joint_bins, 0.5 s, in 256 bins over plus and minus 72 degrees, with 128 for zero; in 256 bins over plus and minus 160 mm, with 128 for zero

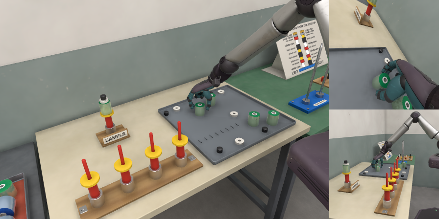R joints -8 48 19 90 30 16 -64, 575 284 45, -1 0 -100, 57 82 0, 54, tips 15 13 124, 24 81 126, 6 81 125, -10 40 66, -21 39 60. Torso joints 630. Base. Camera -308 597 628, 83 -14 -53, -21 -97 -7

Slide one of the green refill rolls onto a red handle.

128 128 128 128 128 128 128 116 128 132 128 128 124 128 128 124 128 128 128 128 128 128 128 128 128 128 128
